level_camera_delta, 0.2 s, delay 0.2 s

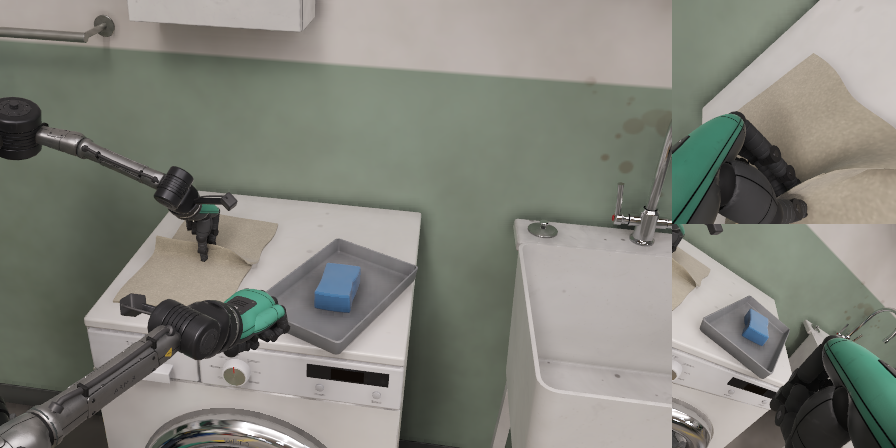R -99 635 776, 16 94 32, 41 -35 84, 0, tips 21 44 80, 18 45 124, 6 44 74, -10 40 66, -23 39 60. L -251 769 1253, 1 100 2, -20 2 -98, 3, tips 14 -19 126, 20 -37 120, 5 -37 117, -9 -40 61, -21 -40 55. Camera 788, 1 49 87, 100 -3 0

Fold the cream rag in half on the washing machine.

R501500501500500500500t500501500i500502500m500500500r500500500l500500501 L500499502501500500497t504466487i497508495m499505499r499499496l500500498
